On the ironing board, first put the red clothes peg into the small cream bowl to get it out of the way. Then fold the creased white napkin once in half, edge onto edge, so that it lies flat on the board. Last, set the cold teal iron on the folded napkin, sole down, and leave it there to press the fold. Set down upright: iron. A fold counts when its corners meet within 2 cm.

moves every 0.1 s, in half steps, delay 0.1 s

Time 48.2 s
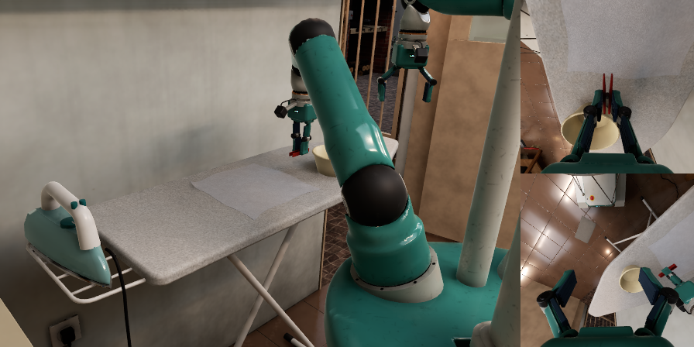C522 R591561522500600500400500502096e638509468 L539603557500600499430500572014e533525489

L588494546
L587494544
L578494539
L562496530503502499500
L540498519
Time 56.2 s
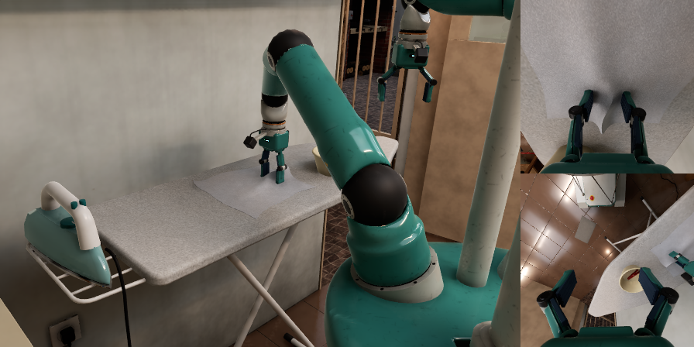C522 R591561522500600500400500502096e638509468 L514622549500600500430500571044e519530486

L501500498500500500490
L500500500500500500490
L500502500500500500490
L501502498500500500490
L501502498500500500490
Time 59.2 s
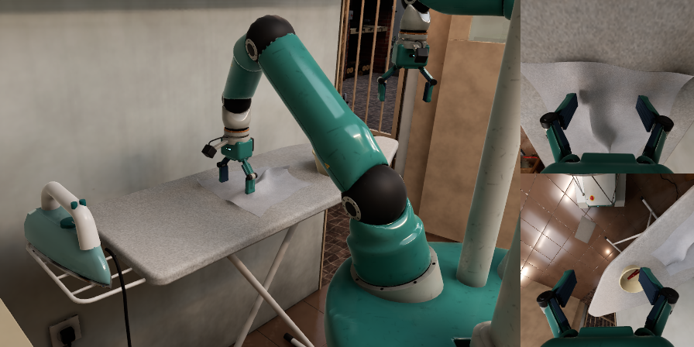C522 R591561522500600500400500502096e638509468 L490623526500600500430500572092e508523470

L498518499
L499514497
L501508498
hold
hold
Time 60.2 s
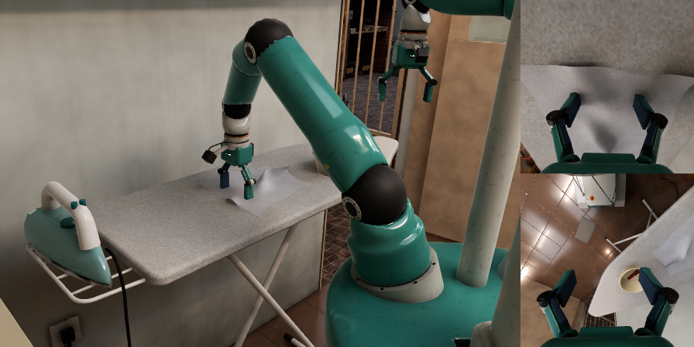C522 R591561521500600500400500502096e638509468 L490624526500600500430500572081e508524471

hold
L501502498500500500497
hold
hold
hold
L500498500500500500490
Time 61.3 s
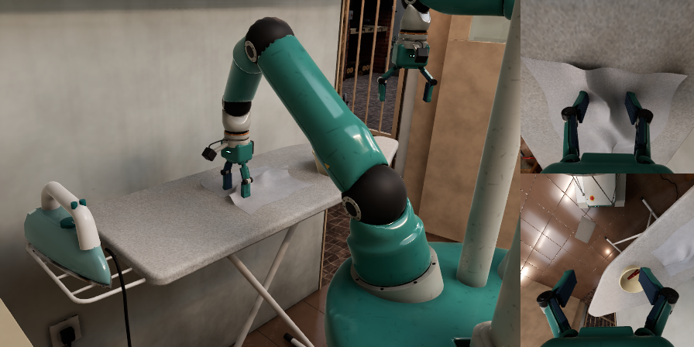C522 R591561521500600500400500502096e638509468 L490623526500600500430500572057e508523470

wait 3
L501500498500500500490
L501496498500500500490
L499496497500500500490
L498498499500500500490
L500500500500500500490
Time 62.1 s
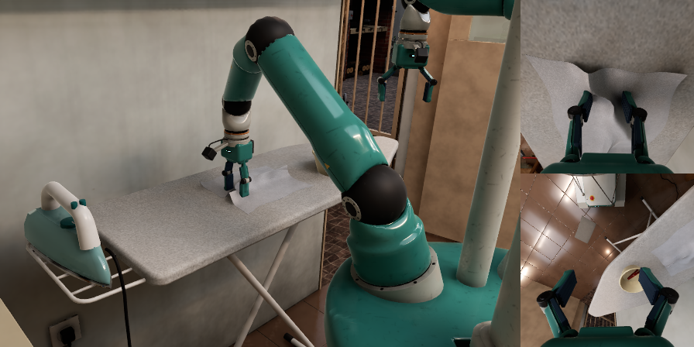C522 R591561522500600500400500502096e638509468 L490622526500600500430500572047e508523470

L501500498500500500490
L501500498500500500490
L500502500500500500490
L500502500500500500490
L500502500500500500490
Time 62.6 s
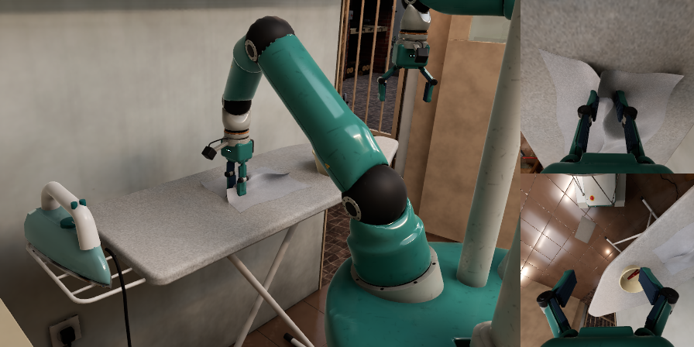C522 R591561521500600500400500502096e638509468 L490622526500600500430500572025e508523470

hold
L498502499500500500497
hold
hold
hold
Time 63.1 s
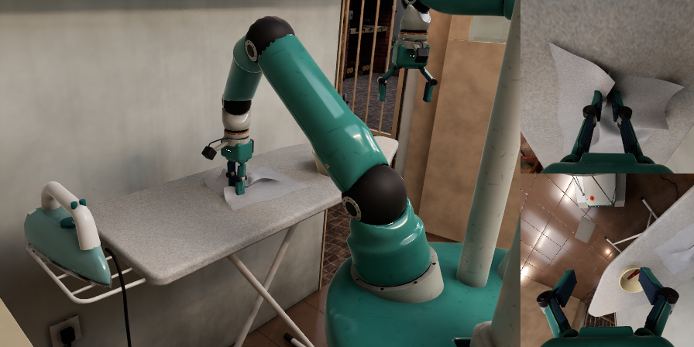C522 R591561522500600500400500502096e638509468 L490622526500600500430500572015e508523470

hold
L501482498500500500513
L501458498
L502430501
L508420507
L529442528
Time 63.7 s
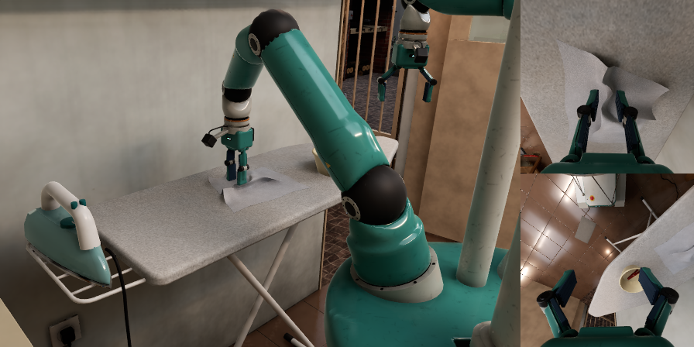C522 R591561521500600500400500502096e638509468 L491610527500600500430500572028e511518466

L550476549
L553496552
L543500543
L524500522
hold
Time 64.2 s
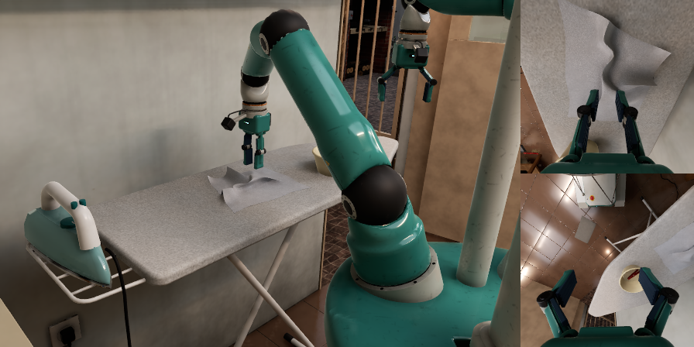C522 R591561522500600500400500502096e638509468 L502607538499600500430500572028e515520473

hold
hold
L472500502500508500500
L442504503500518500500
L421510505501524498500
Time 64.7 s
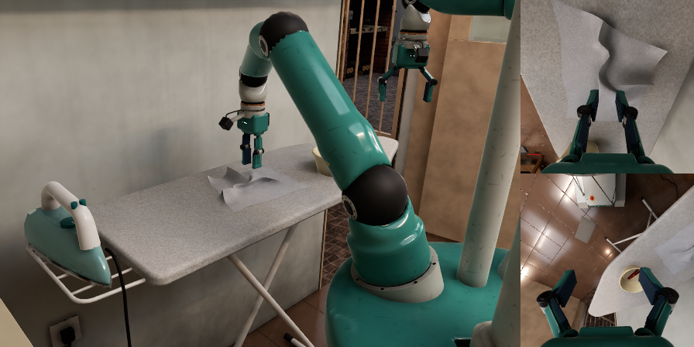C522 R591561522500600500400500502096e639509468 L496608538500600500435500576028e513522474

L414514507501526498500
L427526505500522500500
L451540504499516502500
L474544502
L492540500
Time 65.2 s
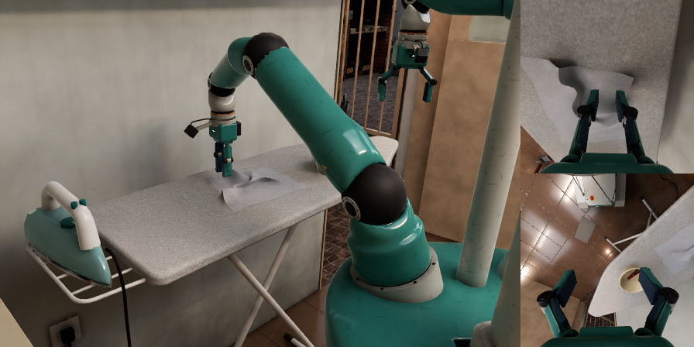C522 R591561522500600500400500502096e639509468 L480616540500600499449501586028e506532479

L501534498
L501524498502500501500
L500512500
hold
hold
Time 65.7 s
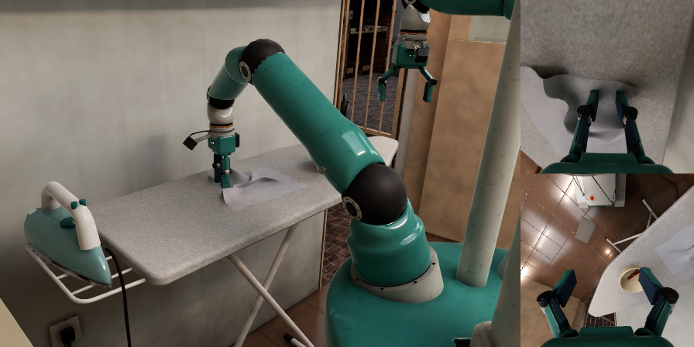C522 R591561522500600500400500502096e638509468 L480622540500600500449500586028e506534480

hold
L498500493500496500500
L495502488500490500500
L493502483500488500500
L491500482500488500500
L491500482498486499500
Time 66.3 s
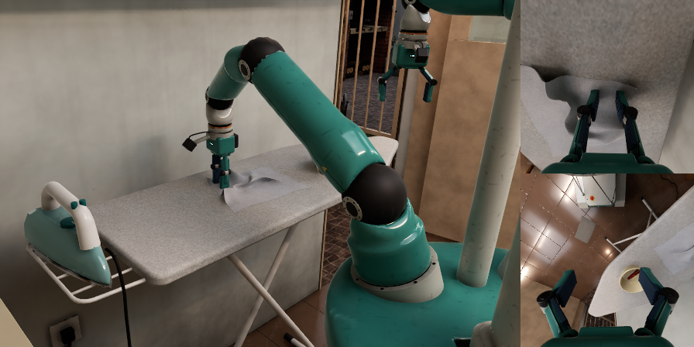C522 R591561522500600500400500502096e638509468 L478622537500600501442500582028e505533478

L491500481498486499500
L491500481500486500500
L491502481500486500500
L491502482500486500500
L491500482498486499500
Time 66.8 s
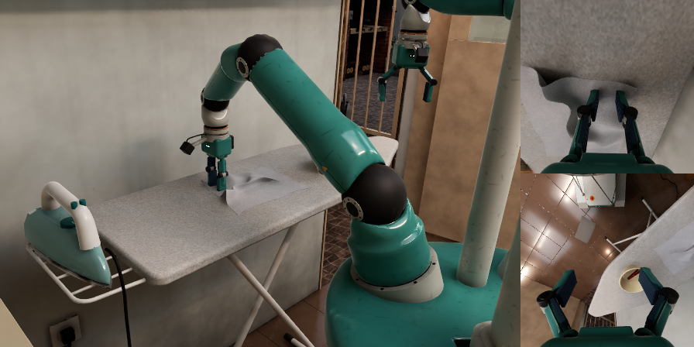C522 R591561522500600500400500502096e638509468 L476622533500600501432500574028e504531475

L491500482498486499500
L491500482500486500500
L493494483500488500500
L494484486498490499500
L500456492
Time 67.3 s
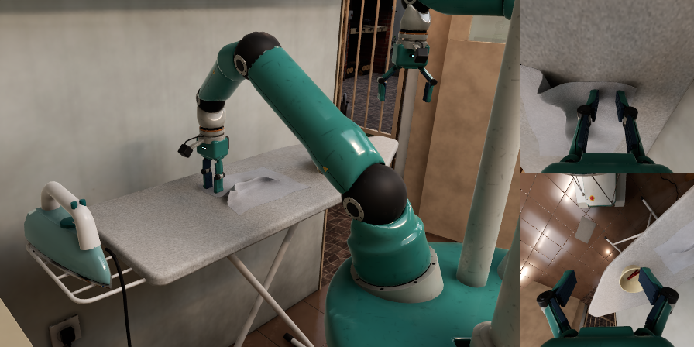C522 R591561522500600500400500502096e638509468 L474621530501600500424501565028e503529473

L511432499
L545438512499504502500
L577460522500508500500
L594478529500510500500
L594488529500510500500
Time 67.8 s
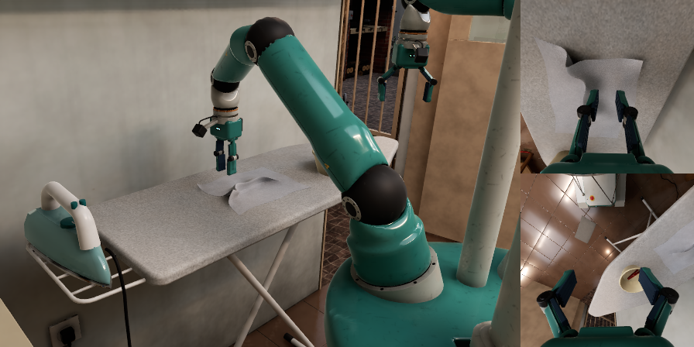C522 R591561522500600500400500502096e638509468 L488609534500600500427500568028e510522471

L581492523500510500500
L562492517501508498500
L535494509
hold
hold
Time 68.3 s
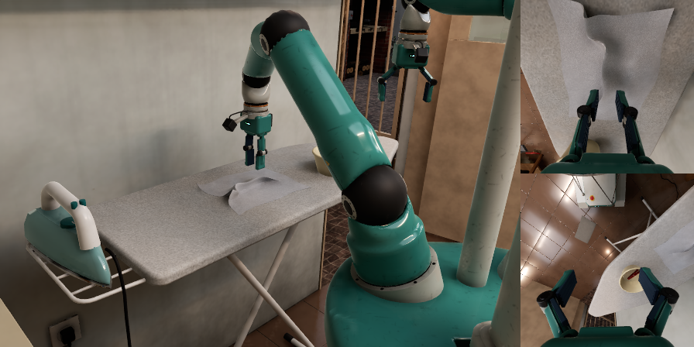C522 R591561522500600500400500502096e638509468 L502608538500600500431500572028e515520473

L498498499500500500500
hold
L498502499500500500526
L490524499
L482548498
L486556498
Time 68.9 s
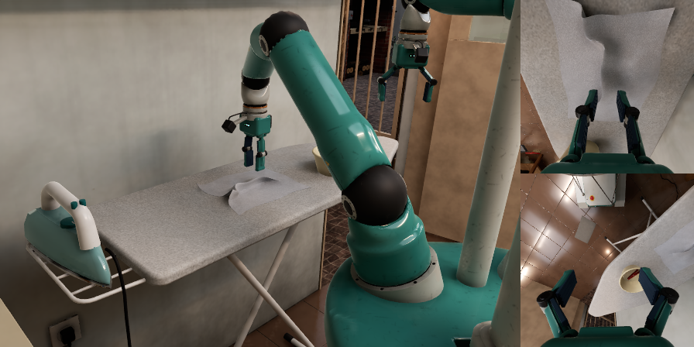C522 R591561522500600500400500502096e638509468 L501611538500600500431500572043e514523475

L496548499
L501538498
L501528498
L501514498
hold
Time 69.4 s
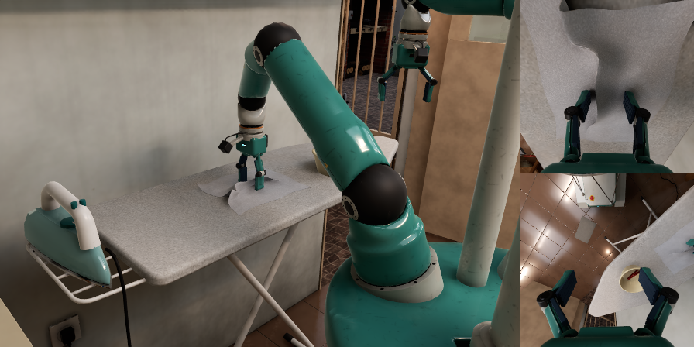C522 R591561522500600500400500502096e638509468 L499623538500600500431500572055e512526478

hold
hold
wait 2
L500498500500500500460
L500496500500500500490
L500496500500500500490
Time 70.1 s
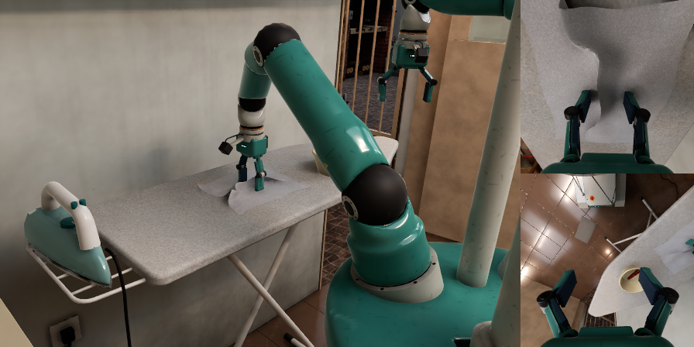C522 R591561522500600500400500502096e638509468 L499623538500600500431500572052e512526478

L500498500500500500490
L500498500500500500490
L501498498500500500490
L501500498500500500490
L500500500500500500490
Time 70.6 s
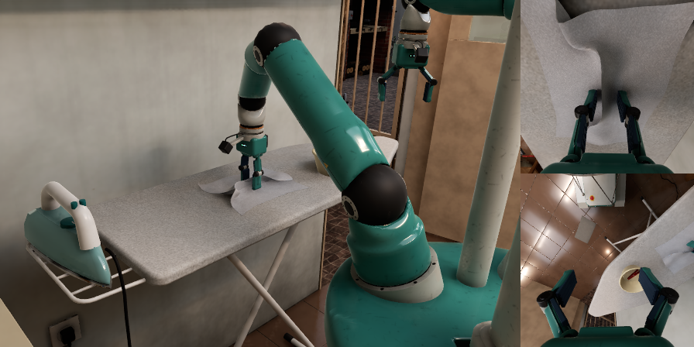C522 R591561522500600500400500502096e638509468 L499622537500600500431500572029e512526477

L500500500500500500490
L500500500500500500490
L500500500500502500492
L501500498500502500494
L501500498500500500500
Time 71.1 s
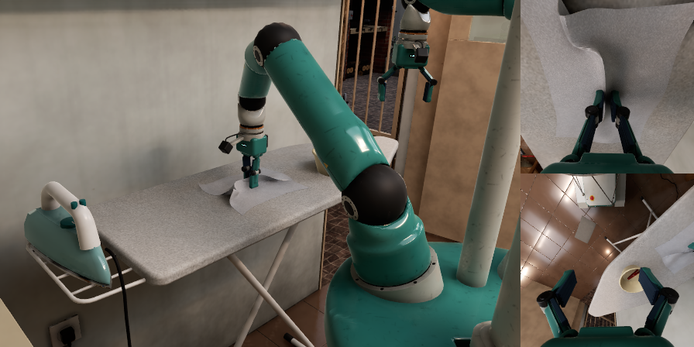C522 R591561522500600500400500502096e638509468 L499622538500600500431500573005e512526478

hold
hold
hold
hold
L495480503
L491460508
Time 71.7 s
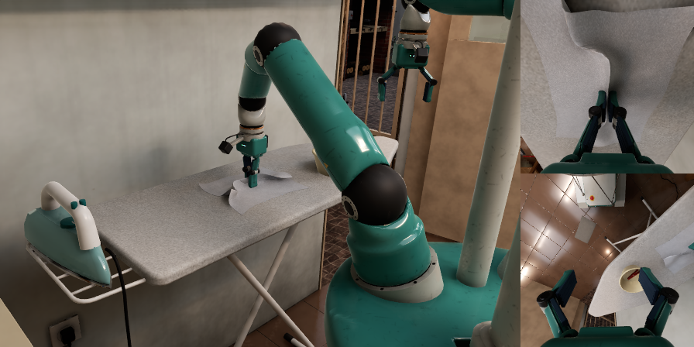C522 R591561522500600500400500502096e638509468 L499621538500600500431500572002e512526477

L488442513
L485438514
L482436517
L481438519
L482446517
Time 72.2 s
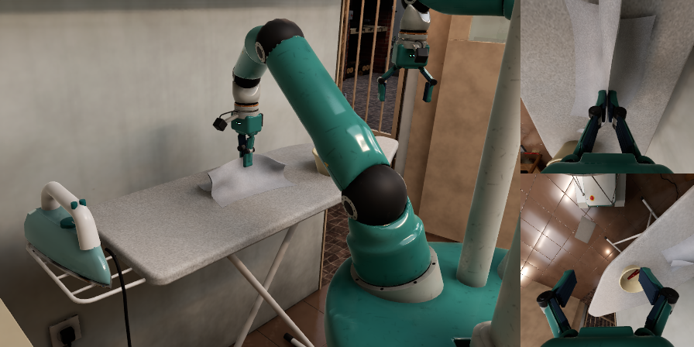C522 R591561522500600500400500502096e638509468 L495605542500600500431500572002e514524477

L485458514
L491476508
L497490503
hold
hold
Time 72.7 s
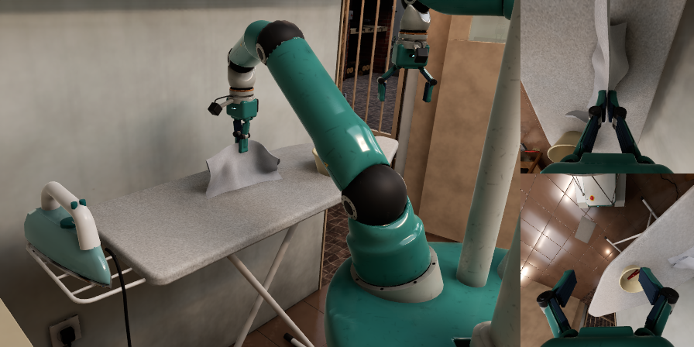C522 R591561522500600500400500502096e638509468 L493600545500600500431500573002e514525478

hold
L501498498
hold
hold
hold
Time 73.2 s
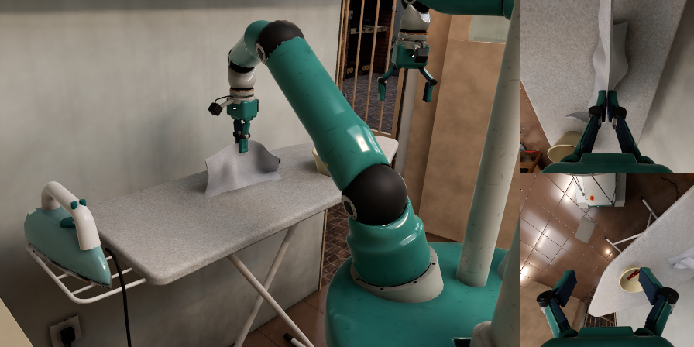C522 R591561522500600500400500502096e638509468 L493600545500600500431500573002e514525478

hold
L510482488
L522470477
L532470466
L538480457
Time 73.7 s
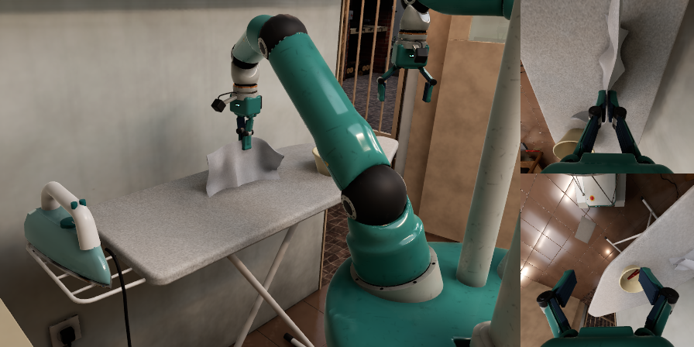C522 R591561522500600500400500502096e638509468 L497596540500600500431500572002e515520473

L541494454
L541504456
L537506461
L531506468
L517502480
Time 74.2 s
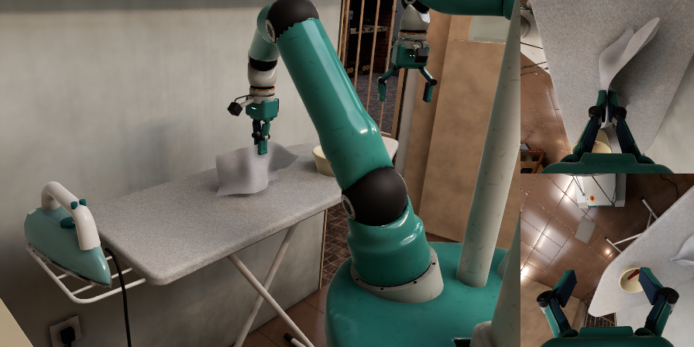C522 R591561522500600500400500502096e638509468 L507596530500600500431500572002e518512463

hold
L500498500
hold
hold
hold
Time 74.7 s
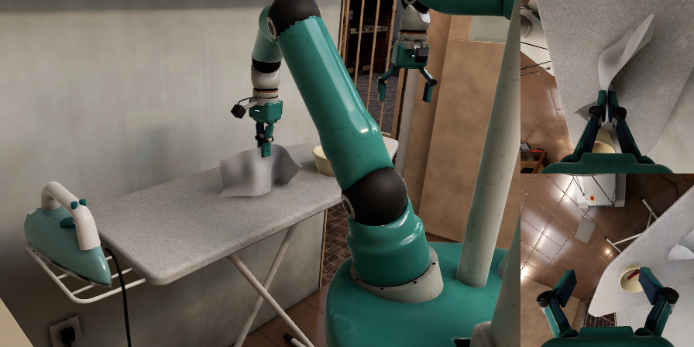C522 R591561522500600500400500502096e638509468 L508597529500600500431500573002e518512463

hold
hold
hold
hold
hold
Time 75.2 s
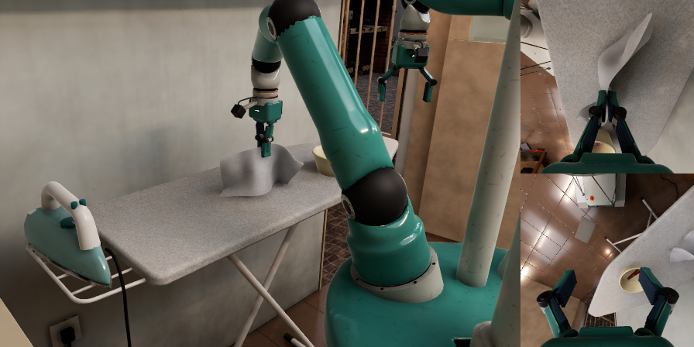C522 R591561522500600500400500502096e638509468 L508597529500600500431500573002e518512463

hold
hold
hold
hold
hold
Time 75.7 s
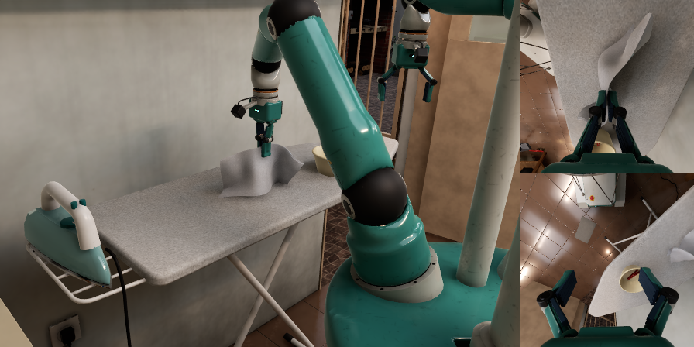C522 R591561522500600500400500502096e638509468 L508597529500600500431500573002e518512463

hold
hold
L501498498506500506500
L501500496515500513500
L504500495519500519500
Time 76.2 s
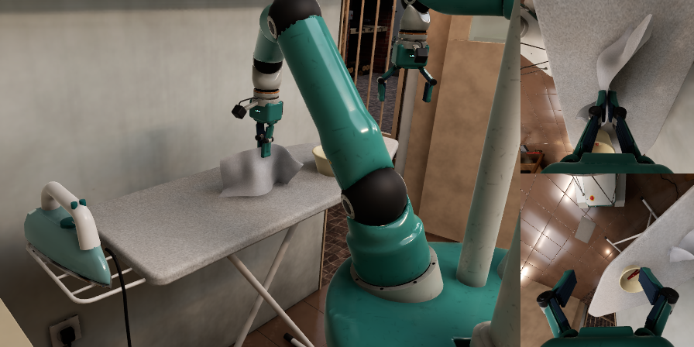C522 R591561522500600500400500502096e638509468 L508597529495600505431493572002e519510460

L504500495523500522500
L504500495523500522500
L504500495523500522500
L504502493524500524500
L509504492523500522500
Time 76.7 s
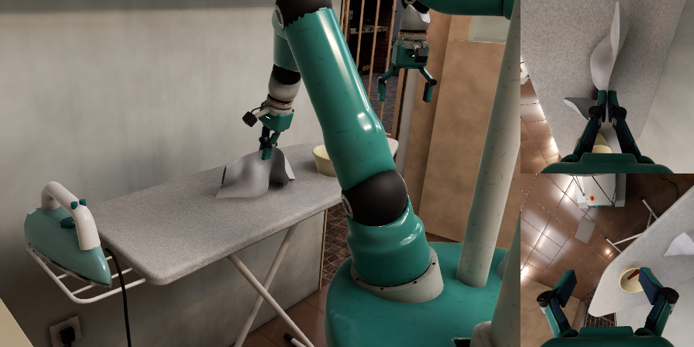C522 R591561522500600500400500502096e638509468 L509598527475593526436464568002e522506451

L519516481515500513500
L528528471508500507500
L528530469
L525524474
L514514483
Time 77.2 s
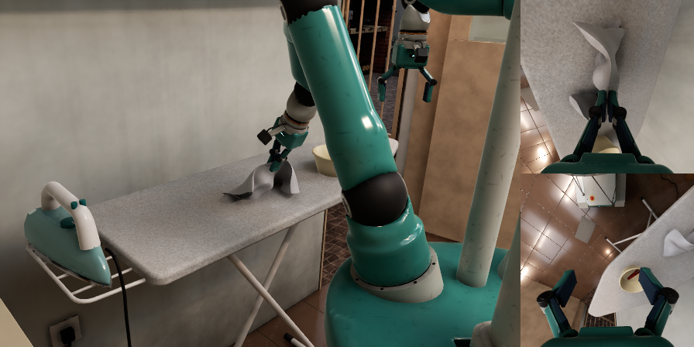C522 R591561522500600500400500502096e638509468 L515605521468589533439454565002e523505449

hold
hold
hold
hold
hold
L497504491491504503500
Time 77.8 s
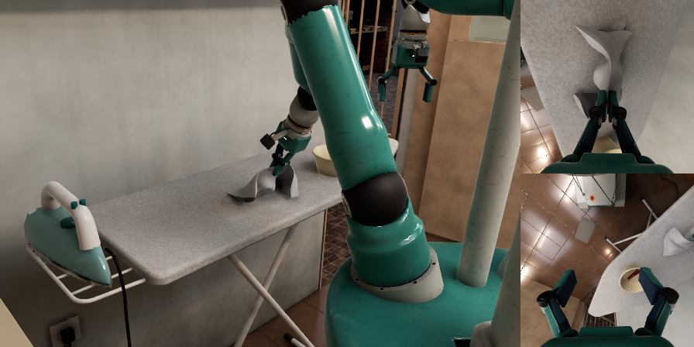C522 R591561522500600500400500502096e638509468 L516606520469589533439455565002e523505449

L491512481481508507500
L487516473475510507500
L483516467472510508500
L480512464472508510500
L478510464472506510500
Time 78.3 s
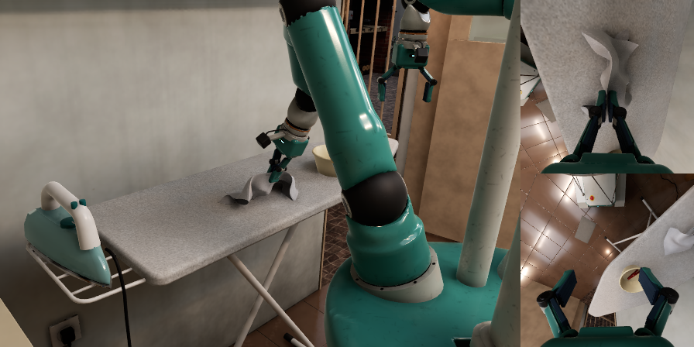C522 R591561522500600500400500502096e638509468 L512609514465592517447465577002e523506453

L476506461472504510500
L476504461472504510500
L477504466476504509500
L481502473481502509500
L490500484488502505500
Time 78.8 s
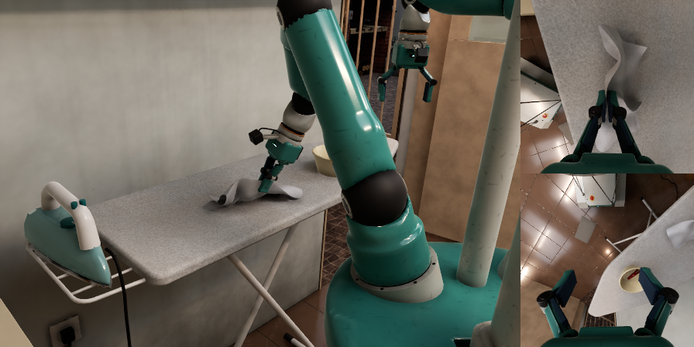C522 R591561522500600500400500502096e638509468 L506612505457590497452481586002e522508457

hold
hold
hold
hold
hold
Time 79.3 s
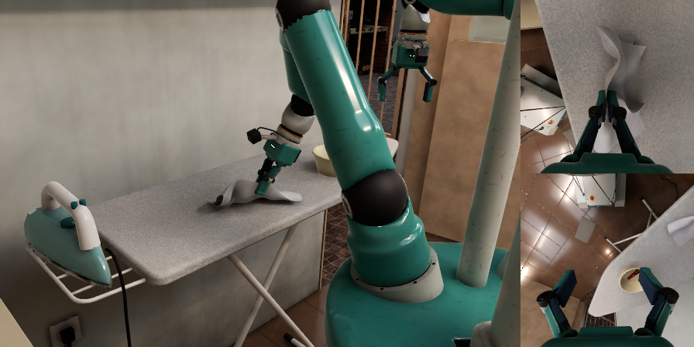C522 R591561522500600500400500502096e638509468 L505612504456590494453483587002e522508457

L501498498501498498500
L504502495504494493500
L509506492509490486500
L512510489512486481500
L514512490513482477500
L514512490512482474500
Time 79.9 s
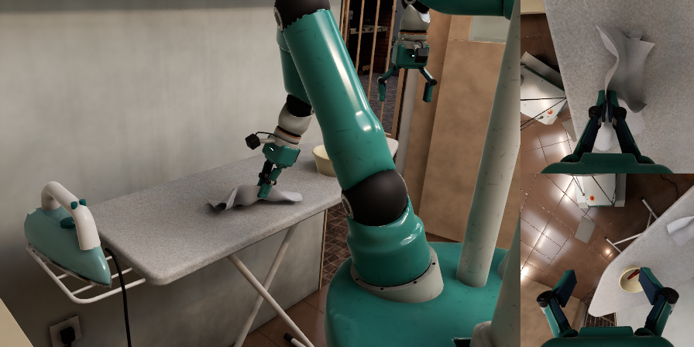C522 R591561522500600500400500502096e638509468 L507614502467594497444483581002e520507453

L514512490510482474500
L514514490508482475500
L512516489505484476500
L509516492503488478500
L506514495502492482500
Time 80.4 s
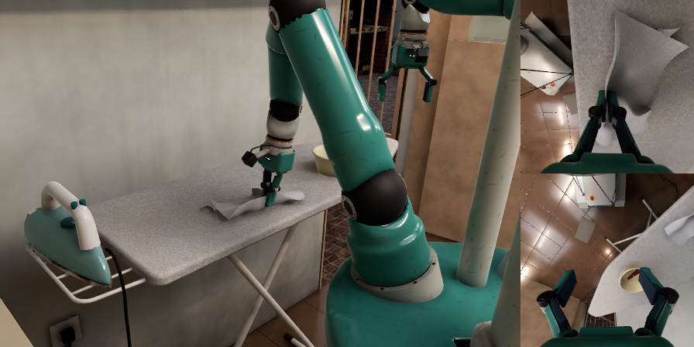C522 R591561522500600500400500502096e638509468 L511619499490599500429492570002e518508450

L503514497500496485500
L501516498499498489500
L500510500
L500502500501500498500
hold
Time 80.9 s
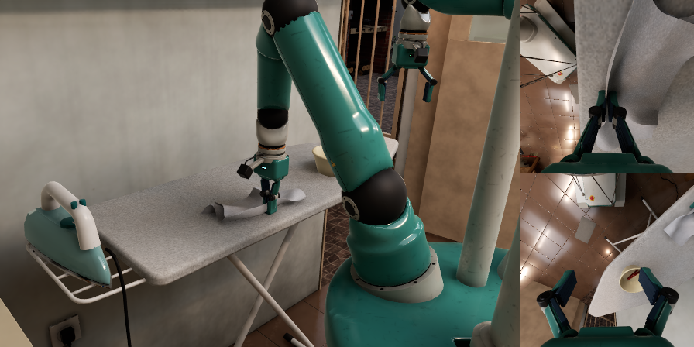C522 R591561522500600500400500502096e639509468 L511622499500600500426500567002e516509452

hold
hold
hold
hold
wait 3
L500498500500500500528
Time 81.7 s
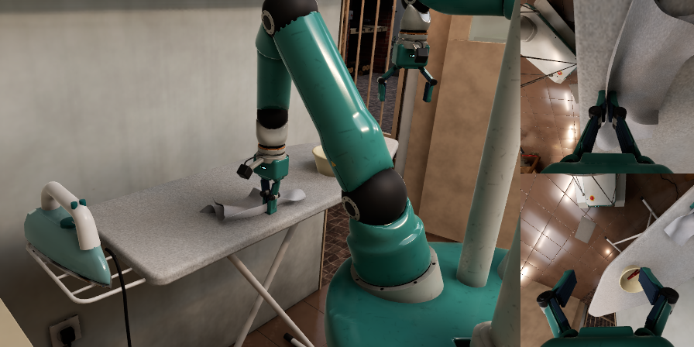C522 R591561522500600500400500502096e638509468 L511622499500600501426500568002e516509452

hold
hold
hold
L498500499
hold
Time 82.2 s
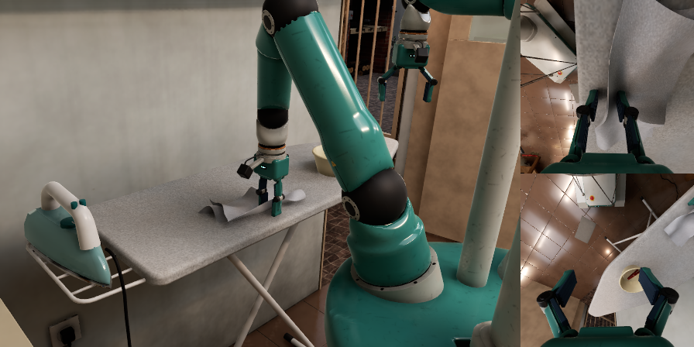C522 R591561522500600500400500502096e638509468 L511622499500600501426499568030e516509452

L501494496
L504482493498500499500
L510476488
L519482481500502500500
L525496474
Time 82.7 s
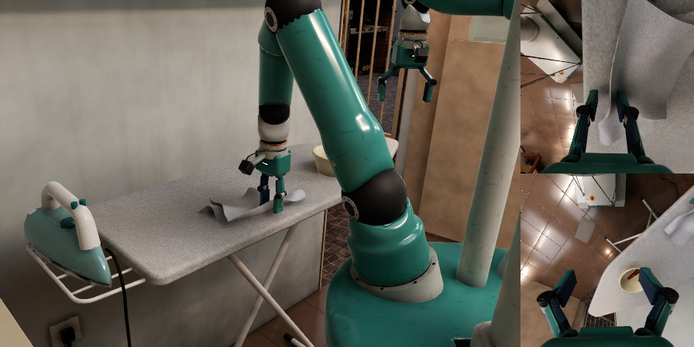C522 R591561522500600500400500502096e638509468 L514619496500600500427500568030e518507448

L522506476500502500500
L517512480
L512514487
L509512492
hold
